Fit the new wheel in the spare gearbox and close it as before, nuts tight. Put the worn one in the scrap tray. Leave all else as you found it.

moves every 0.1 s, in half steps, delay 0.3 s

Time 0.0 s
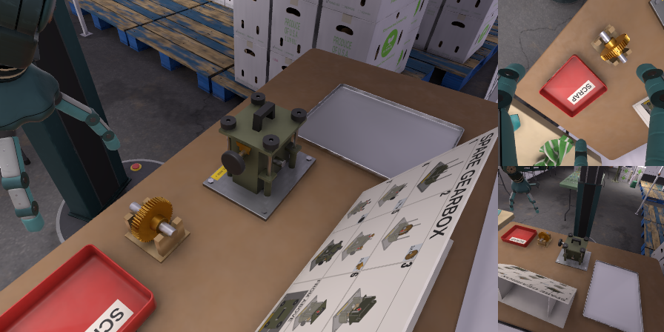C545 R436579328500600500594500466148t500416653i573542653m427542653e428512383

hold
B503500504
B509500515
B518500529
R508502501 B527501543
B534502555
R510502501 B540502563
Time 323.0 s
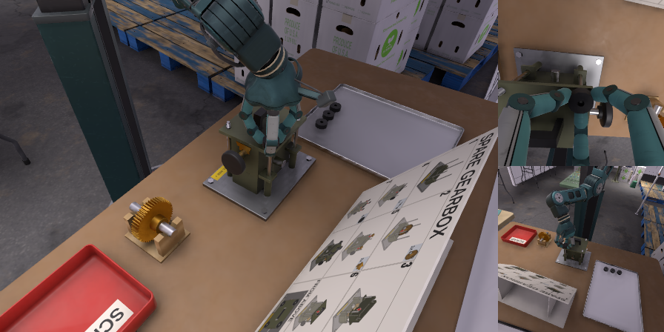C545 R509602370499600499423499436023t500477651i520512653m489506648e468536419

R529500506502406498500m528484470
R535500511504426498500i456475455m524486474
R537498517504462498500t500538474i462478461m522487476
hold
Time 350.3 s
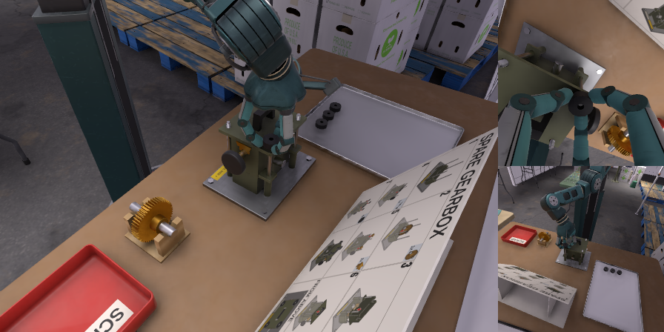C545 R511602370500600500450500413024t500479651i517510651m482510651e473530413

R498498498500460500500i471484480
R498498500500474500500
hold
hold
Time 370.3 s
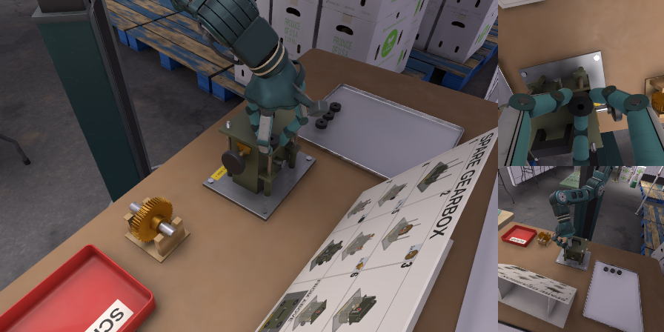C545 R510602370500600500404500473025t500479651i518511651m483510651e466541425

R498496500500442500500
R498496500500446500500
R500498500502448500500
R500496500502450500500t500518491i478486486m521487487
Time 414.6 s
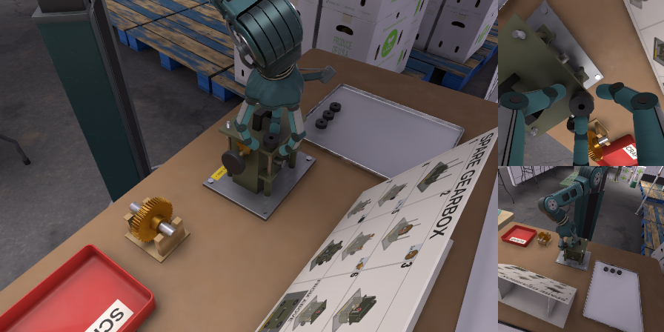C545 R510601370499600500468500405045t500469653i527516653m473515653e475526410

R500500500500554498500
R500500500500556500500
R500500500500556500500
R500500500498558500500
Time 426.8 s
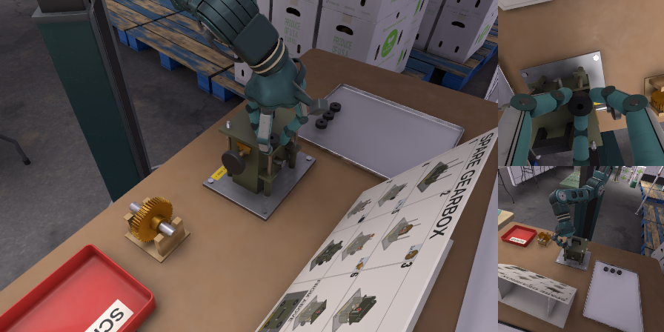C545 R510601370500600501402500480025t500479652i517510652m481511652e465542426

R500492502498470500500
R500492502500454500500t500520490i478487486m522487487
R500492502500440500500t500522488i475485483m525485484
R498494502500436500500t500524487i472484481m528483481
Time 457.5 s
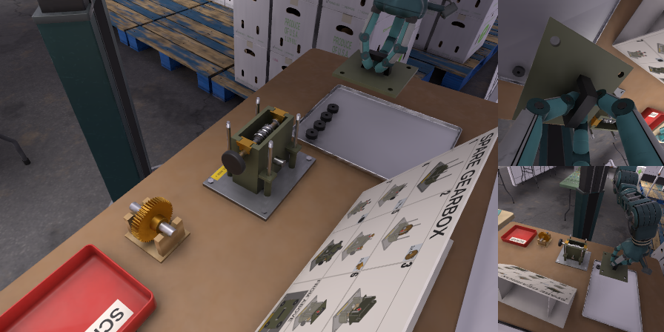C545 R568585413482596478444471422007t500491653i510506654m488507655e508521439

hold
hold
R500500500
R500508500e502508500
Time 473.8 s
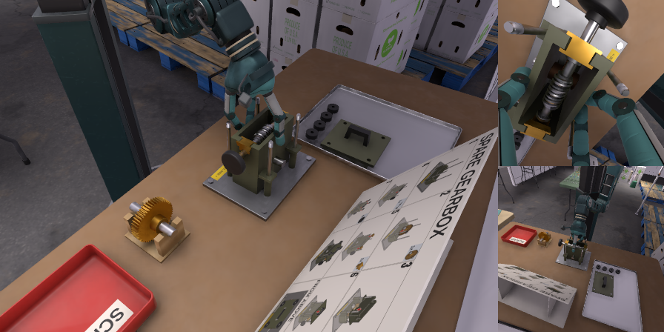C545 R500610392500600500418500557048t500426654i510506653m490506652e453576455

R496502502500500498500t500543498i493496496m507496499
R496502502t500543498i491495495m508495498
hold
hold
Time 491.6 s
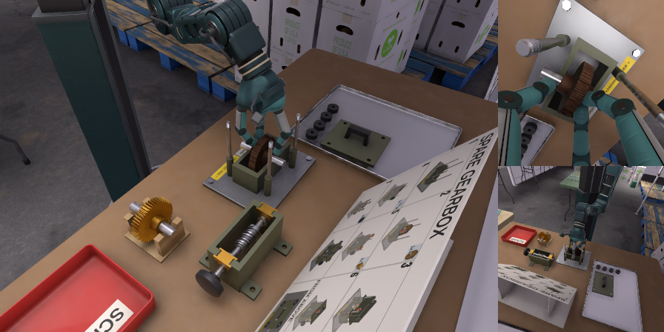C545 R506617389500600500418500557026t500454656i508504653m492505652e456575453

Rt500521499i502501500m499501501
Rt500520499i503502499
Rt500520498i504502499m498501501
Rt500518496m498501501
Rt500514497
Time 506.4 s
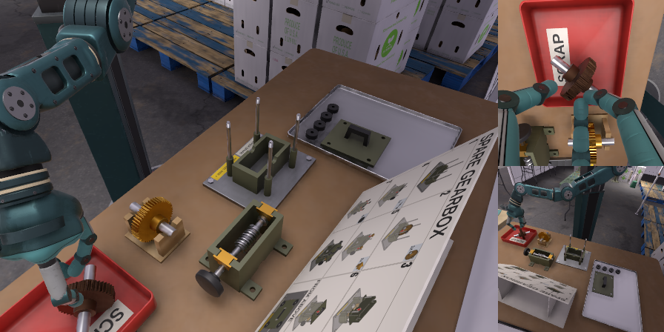C545 R437611311500600499461501592020t500457653i511506654m500500649e438560394

R525496564500470500500
R525496564502470500500
R525496564502470500500
R525496562502472500500
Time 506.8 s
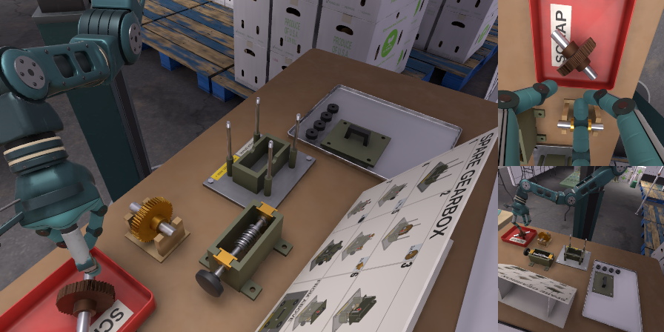C545 R442608322500600499445501583020t500457653i511506654m500500649e439571402

R525498560502472500500
R524500554502472500500
R522508544502480500500
R519514533502488500500
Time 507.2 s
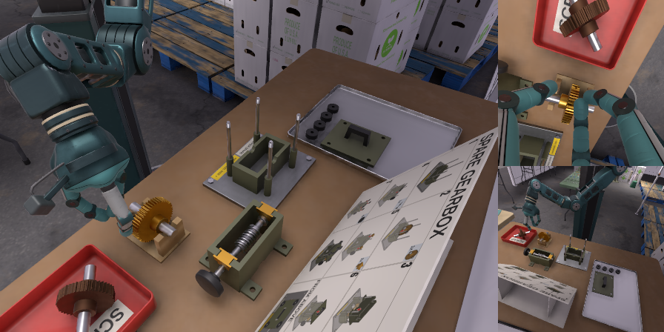C545 R448607336500600499428501569020t500457653i511506654m500500649e441579409

R516514525502492500500
R514512519502494500500
R507508511
hold
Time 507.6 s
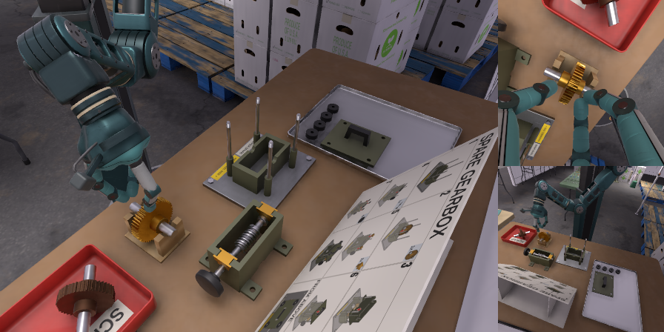C545 R452609345500600499419500559020t500457653i511506654m500500649e442583414

R500500500
hold
R500500500i498499498m491505504
hold
hold
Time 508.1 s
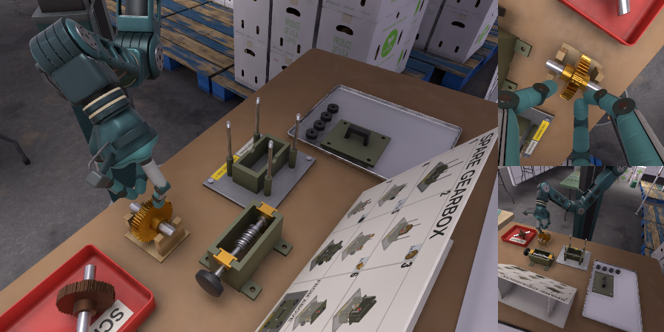C545 R453610347500600500418500557020t500457653i511506654m500500649e443584415

hold
hold
hold
hold
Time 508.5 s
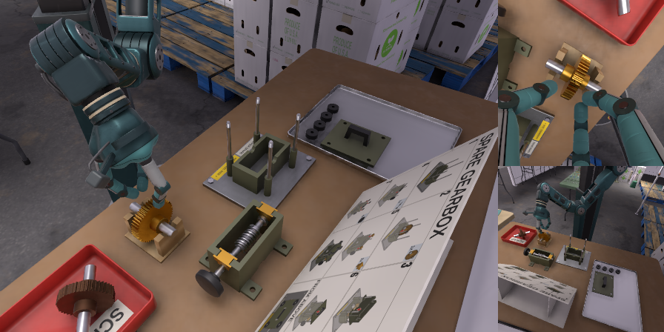C545 R453610347500600500418500557026t500457653i509505652m491505652e443584415

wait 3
R500510500
R500520500
R500524500
R500520498
R502518500
R502516500
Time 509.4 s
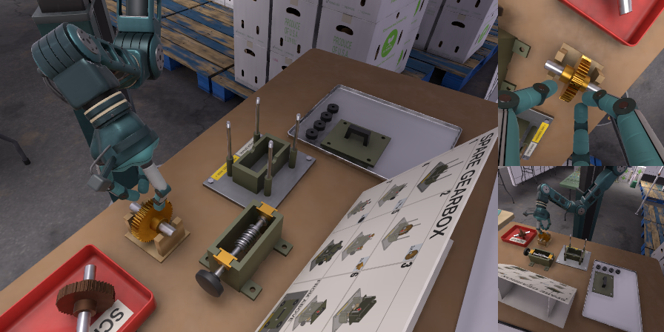C545 R453613347500600500418500557026t500457653i509505652m491505652e443585416

R504512498
R504510498
R504508498
R506504498
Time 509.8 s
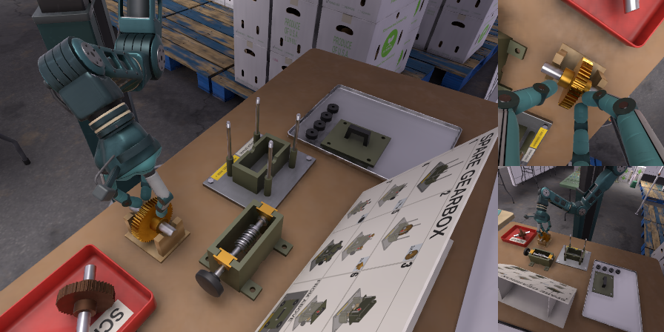C545 R454617347500600500418500557026t500457653i509505652m491505652e443586417

hold
Rm501500500
R504500498i499499501
Ri498499501
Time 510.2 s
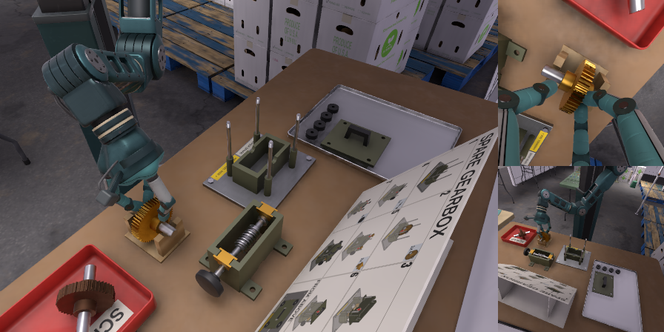C545 R454619346500600500418500557026t500457653i509505652m491505652e443586417

Rm502499500
Ri497498499
R504502496i496498497m503498499
R504504494
R506504494
Ri501501500m500500499
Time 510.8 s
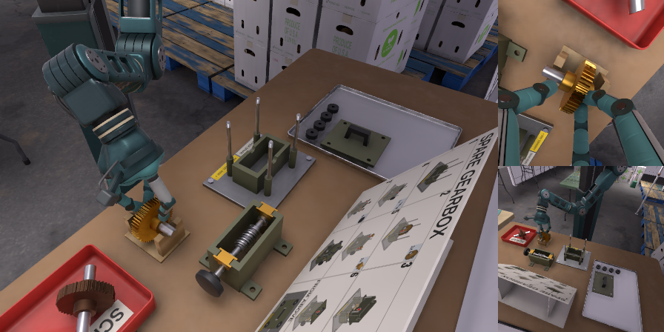C545 R454619346499600500418499557026t500457653i509505653m491505653e443586417

Ri502501500
Ri503502500m499501498
R502500498
Rt500511500i501501501
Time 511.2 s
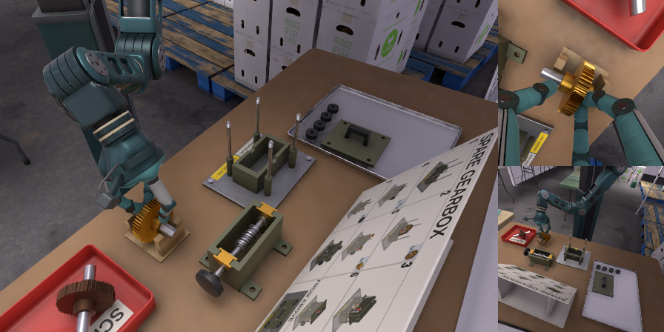C545 R455619346500600500418499557025t500457653i509505652m491505652e444585417

Rt500509504i499499501m501500500
Rt500513502i497498501m502499502
Rt500515500i495497500m505497501
Rt500519497i493496498m506496500
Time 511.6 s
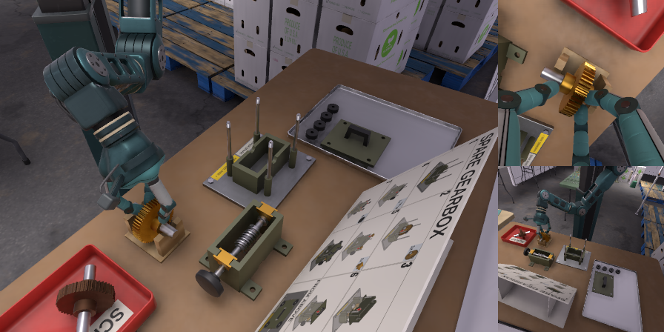C545 R455619345500600500418500557023t500465654i511506653m490506651e444585417

Rt500519496i493496497
Rt500520495i493496495m506497498
Rt500522493i496498496m505497496
hold
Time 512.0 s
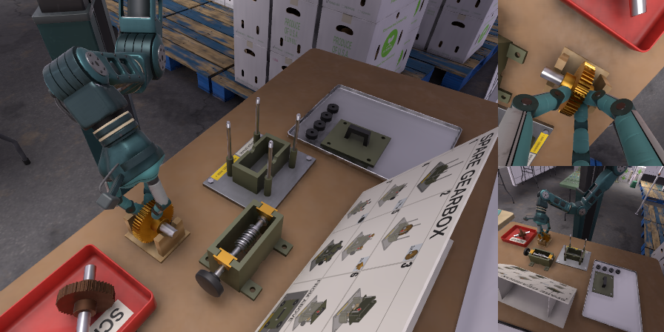C545 R455619345500600500418500557012t500477655i509505654m491505654e443585417

Ri499499499m500500498
Ri498499498m501500497
Ri496498497
Ri495497496m503498496
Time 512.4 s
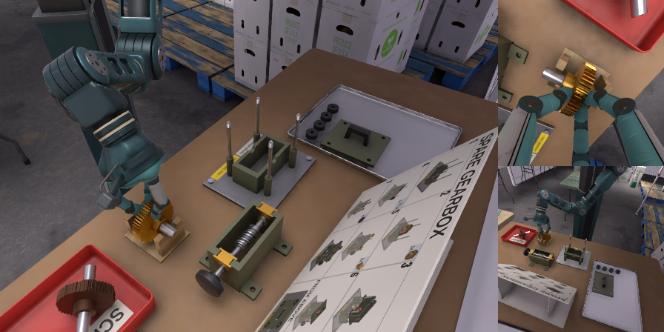C545 R455619345500600500418500557013t500479656i510506653m490506654e443585417

R498500502500500500500i493496495m506497496
R498492502i491495495m508495496e500492500
R498478500e500476500
R500460500e500462498
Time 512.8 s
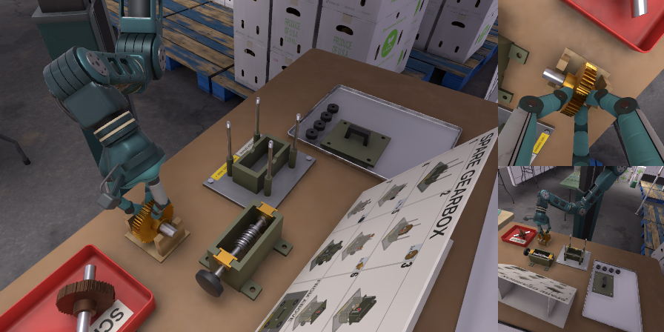C545 R455619345500600500418501557014t500480656i511506653m488507652e443586417

R500440500e500454494
R500430500e499452492
R500438500e499454492
R502450500e500458496
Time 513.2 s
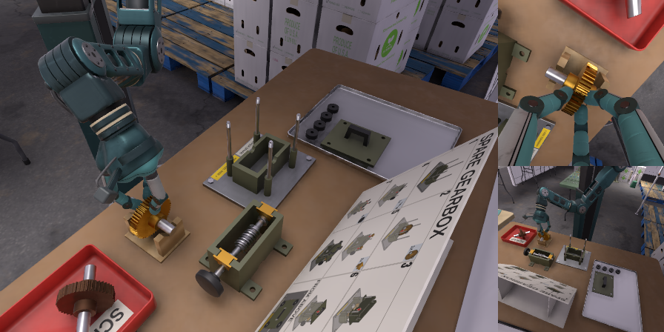C545 R455613345500600500418500557014t500479656i511506653m489506653e443579417

R502458502e500460498
R500454502e500458498
R498452502e500458498
R498456502e500458498
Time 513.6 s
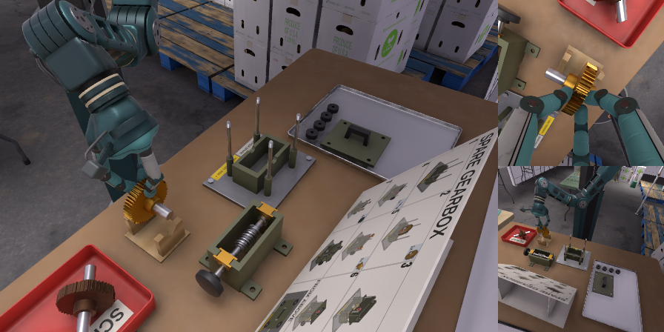C545 R455602345500600500418500557014t500479657i511506653m489506653e444569417

R500468502e500464502
R498484502
hold
hold
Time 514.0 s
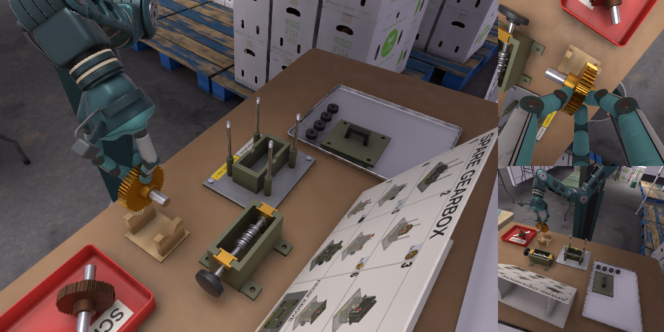C545 R455594345500600500418500557014t500479657i511506653m489506652e444561417

R500490500
hold
R506490504
R525482516
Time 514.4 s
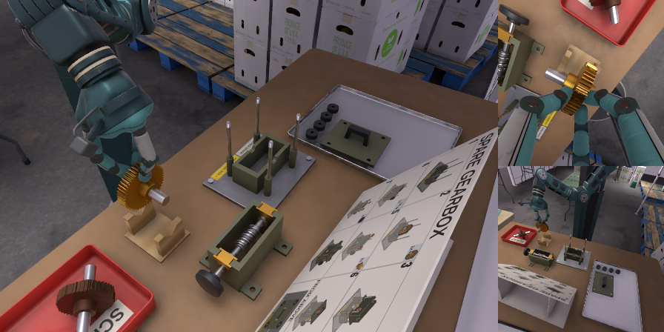C545 R455594345500600500418500557014t500479657i511506653m489506653e443561417

R544474529
R555470532
R557470532
R555470532
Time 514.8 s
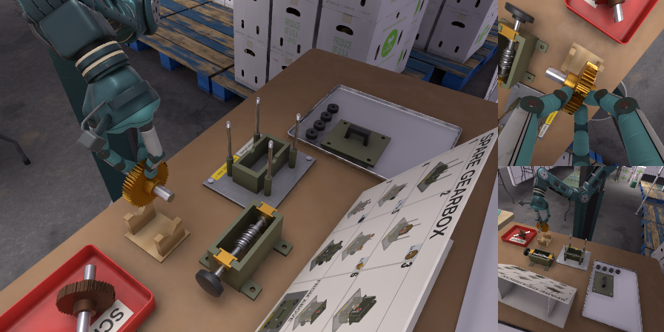C545 R460592348500600500418500557014t500479657i511506653m489506652e446562419

R553472534
R553474532
R553474532
R553478538
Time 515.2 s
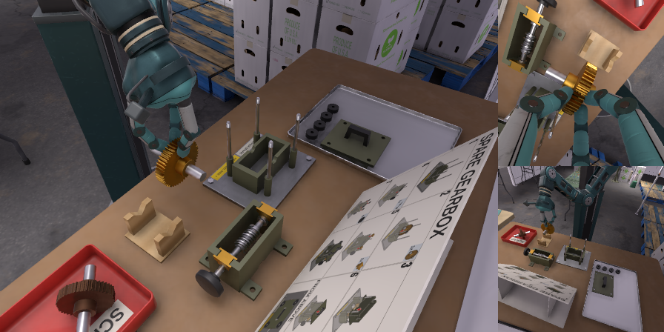C545 R472587355500600500418500557014t500479657i510506653m489506652e451563422

R551482542
R548488544
R546490547
R544492547
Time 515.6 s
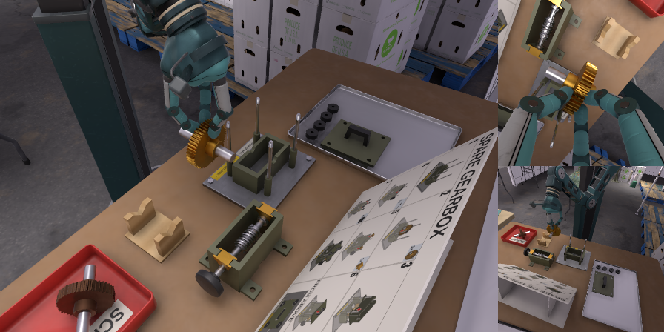C545 R484584363500600500418500557014t500479657i510506653m489506652e457565425

R544492545
R539494543
R533496542
R529496540
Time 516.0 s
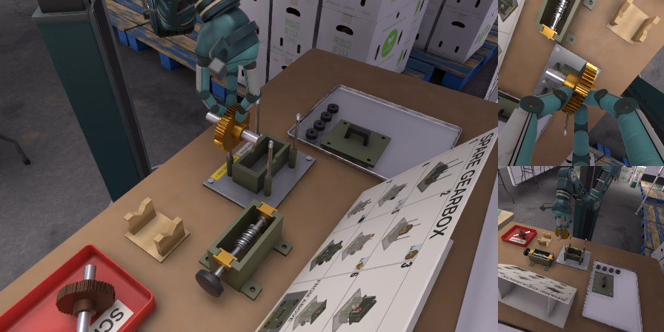C545 R494583373500600500418500557014t500479657i510506653m489506652e461567431

R525498540
R525498540
R525500538
R520508531
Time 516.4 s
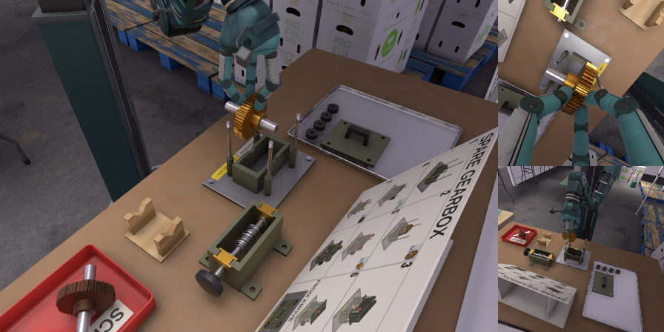C545 R501584381500600500418500557014t500479657i510506653m489506652e463569436

R512516521
R505526512
R498532504
R496536502
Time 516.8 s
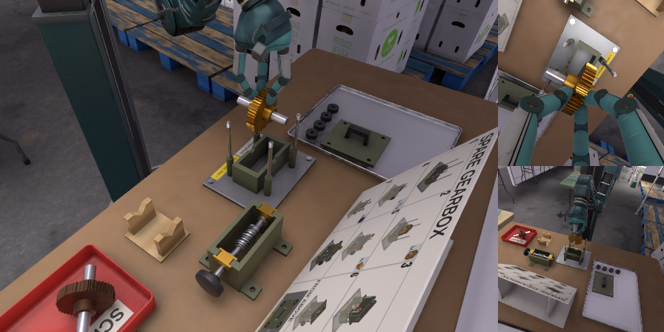C545 R506588388500600500418500557014t500479657i510506653m489506652e463571441

R498536500
R500532500
R500528500
R498522502
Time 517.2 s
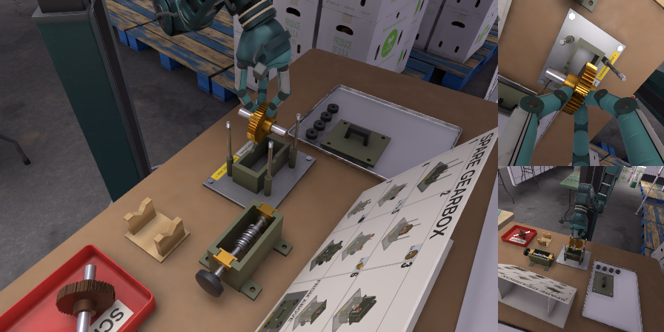C545 R506597388500600500418500557014t500479657i510506653m489506652e460573446

R498514502
R498504502
hold
hold
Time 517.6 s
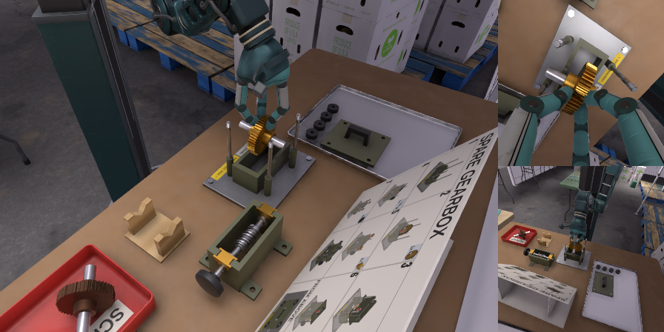C545 R506603388500600500418500557014t500479657i510506653m489506652e458574448

hold
hold
hold
R498492500
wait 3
R498500502498502496500
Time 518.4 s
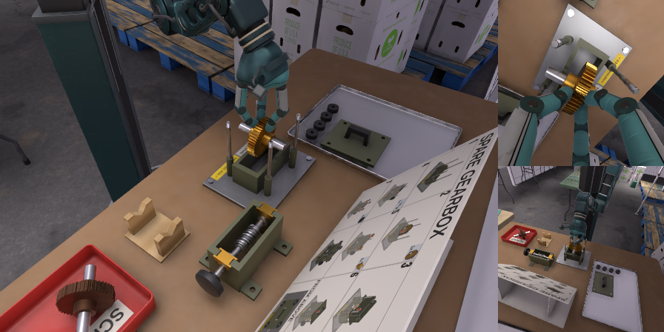C545 R506604388500600500418500557014t500479657i510506653m489506652e458574449

R498506502496502494500
R498510502496502494500
R498508502496502494500
R498510502496502494500
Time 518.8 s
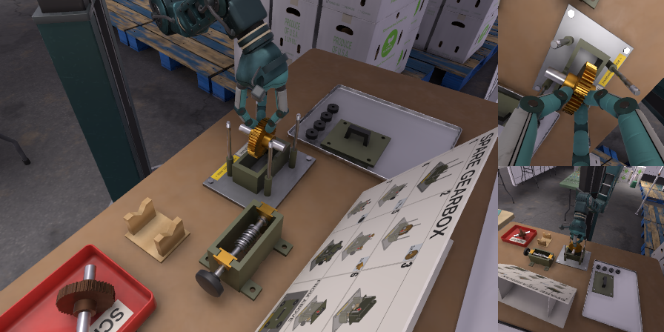C545 R506605389502600499418502558014t500479657i510506653m489506652e457574450

R498508502
R498506502498500496500
R498504502
R500504500
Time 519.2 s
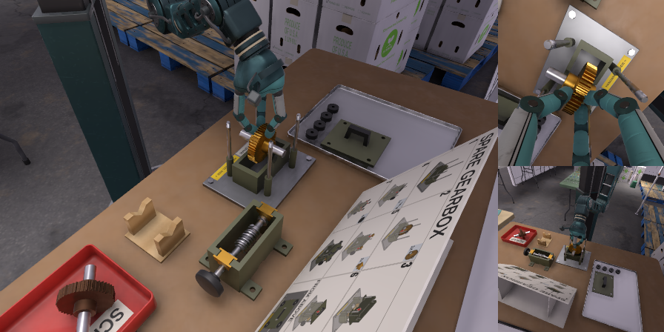C545 R506609389505600496419506559014t500479657i510506653m489506652e455575453

R500504502500500500500
R500500502
hold
hold
